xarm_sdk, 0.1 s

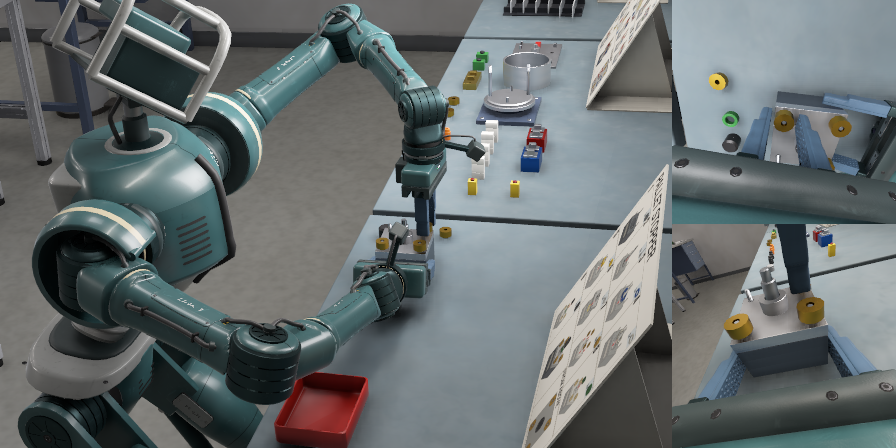R 398 143 26, -4 96 -29, 100 4 0, 84. L 426 206 74, 0 0 -100, -6 -100 0, 28. Base. Camera 796 -1417 943, -27 84 -46, 96 27 -7
right.set_servo_cartesian([397.8, 142.7, 26.3, -180.0, -73.0, 92.4])
right.set_gripper_position(648)
left.set_servo_cartesian([426.4, 205.8, 73.8, -179.9, 0.2, -3.6])
left.set_gripper_position(218)
base.move(0.0, 0.0, 0.0)

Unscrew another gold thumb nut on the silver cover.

right.set_servo_cartesian([397.2, 142.7, 26.3, -179.9, -73.1, 92.2])
right.set_gripper_position(571)
left.set_servo_cartesian([426.4, 205.8, 73.8, -179.9, 0.2, -12.1])
base.move(0.0, -0.1, 0.0)
